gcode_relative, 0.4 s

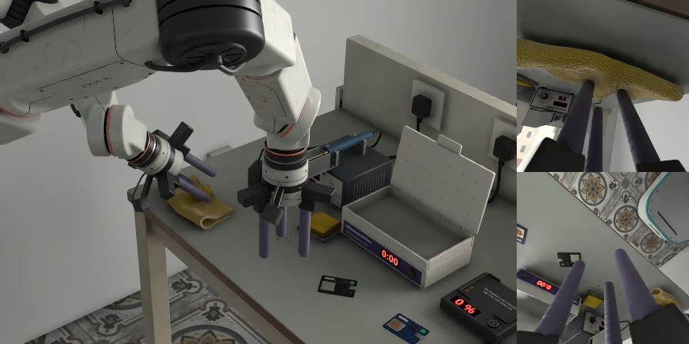R 490 -363 96, 0 0 -100, -100 7 0, 54. L 545 -59 28, 71 -5 -70, -29 89 -35, 42. Camera -214 -1190 919, 52 66 -54, 79 -62 1

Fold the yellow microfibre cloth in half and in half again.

T2 G91 G1 X-4.5 Y0.9 Z-4.1 A-0.3 B0.2 C0.0 S21.5
